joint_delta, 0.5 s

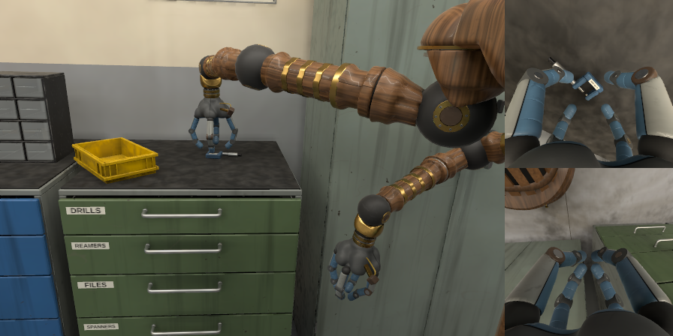R joints -15 68 -109 99 54 -74 78, 336 299 680, 12 12 -99, 70 70 17, 20, tips 0 -20 179, 20 0 179, 0 20 179, -19 0 179. L joints 53 99 -107 42 111 -83 -20, 792 700 1003, 5 -3 -100, -99 11 -6, 85, tips 0 52 179, 52 0 179, 0 -52 179, -52 0 178. Torso joints 275. Camera -518 647 1344, 95 -7 -31, -6 -100 3

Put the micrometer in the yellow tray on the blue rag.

R500500500500500500500501i500500500m500500500r500500500 L474487500446498468440501t500500500i500500500m500500500r501500500
